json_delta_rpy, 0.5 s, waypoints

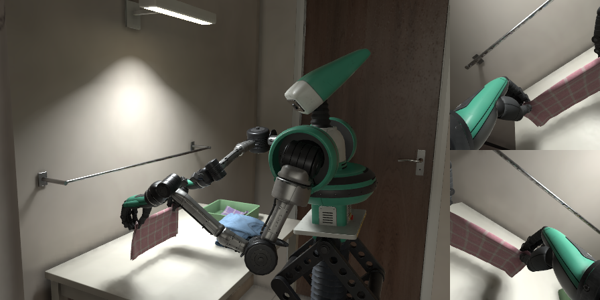R 524 116 979, 31 7 -95, 95 -5 30, 0, tips 15 44 122, 22 54 125, 5 53 124, -12 48 119, -27 51 109. L 534 321 978, 28 -10 -95, -96 6 -29, 0, tips 16 -41 124, 20 -54 126, 4 -48 125, -12 -47 120, -27 -52 109. Base. Camera -242 1321 1414, 42 -90 -15, -91 -42 1

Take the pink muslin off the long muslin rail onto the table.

{"right": {"position": {"x": -18.7, "y": 1.0, "z": -41.5}, "rotation": {"roll": 0.0, "pitch": -1.4, "yaw": 0.0}, "thumb": {"thumb_x": 5.7, "thumb_y": 31.5, "thumb_z": -18.2}, "index": {"index_x": -2.2, "index_y": -20.0, "index_z": -9.5}, "middle": {"middle_x": 0.4, "middle_y": -9.3, "middle_z": -4.3}, "ring": {"ring_x": 0.0, "ring_y": -0.2, "ring_z": -0.1}, "little": {"little_x": -0.1, "little_y": -0.1, "little_z": 0.0}}, "left": {"position": {"x": -19.9, "y": 1.5, "z": -41.7}, "rotation": {"roll": 0.5, "pitch": -1.3, "yaw": 0.3}, "thumb": {"thumb_x": 0.2, "thumb_y": -16.6, "thumb_z": -6.5}, "index": {"index_x": -0.2, "index_y": 12.3, "index_z": -4.5}, "middle": {"middle_x": 0.5, "middle_y": 3.7, "middle_z": -1.9}, "ring": {"ring_x": 0.0, "ring_y": -0.1, "ring_z": 0.0}}}
